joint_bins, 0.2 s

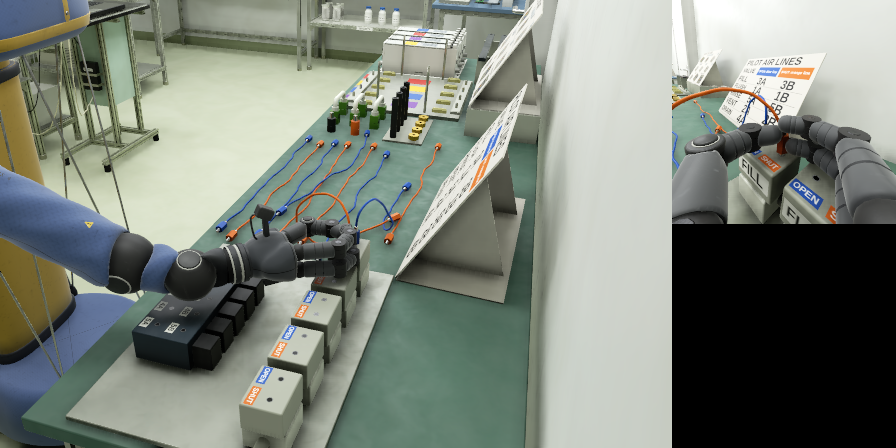R joints 43 53 -72 70 21 31 158, 989 -402 119, 77 64 3, 64 -77 5, 0, tips 0 -14 160, 15 2 159, -15 13 161. Torso joints 849. Camera 1176 -1233 622, -22 84 -49, 97 26 2

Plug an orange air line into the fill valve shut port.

128 127 128 127 128 128 128 0 128 128 128 128 128 128 128 128 128 128
